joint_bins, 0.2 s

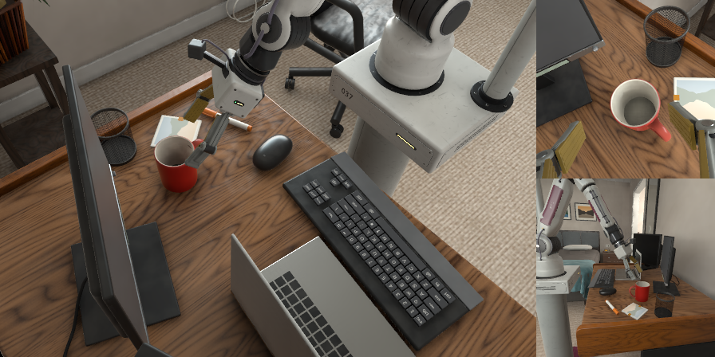R joints 6 19 132 -106 12 -49, 520 -107 146, 50 -25 -83, -53 -84 -7, 106. Camera 800 399 843, -39 -41 -82, -77 64 4

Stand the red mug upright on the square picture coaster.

133 132 127 119 125 127 187
